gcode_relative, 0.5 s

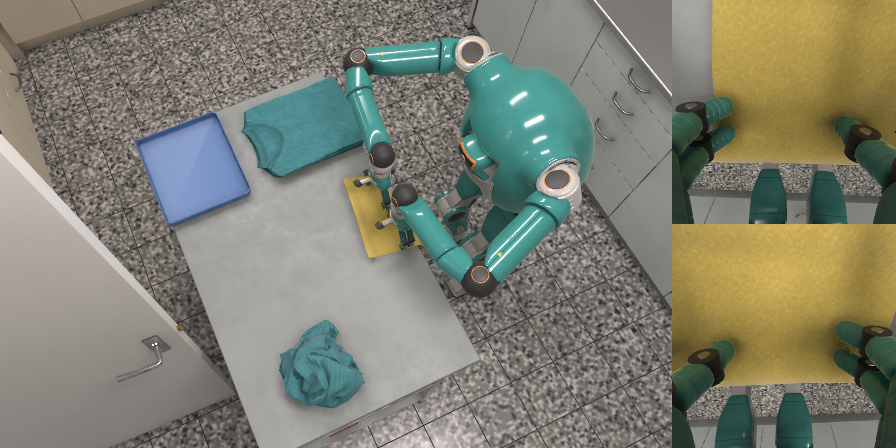R 416 -80 18, 0 0 -100, 0 -100 0, 73, tips 0 -46 146, 12 45 146, -12 45 147. L 417 64 18, 0 1 -100, 0 -100 -1, 74, tips 0 47 146, 12 -45 146, -12 -45 147. Base. Camera 888 680 1794, -16 -37 -92, -91 41 -1

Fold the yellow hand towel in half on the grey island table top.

T1 G91 G1 X23.3 Y-0.3 Z0.7 A0.0 B0.0 C0.0 S74.7
T2 G91 G1 X22.1 Y0.0 Z0.2 A0.0 B0.0 C0.0 S73.8
